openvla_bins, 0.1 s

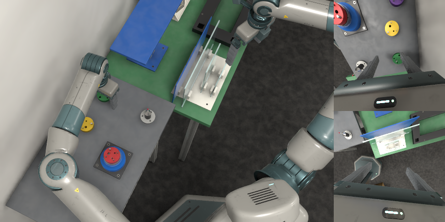R 259 -205 1249, -5 37 93, 75 -60 28, 128. L -233 -42 1388, -4 38 93, -86 -49 16, 80. Base. Camera 1373, 5 -37 -93

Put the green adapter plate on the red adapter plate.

128 128 128 128 128 128 255 126 123 137 128 127 124 159 128 128 128
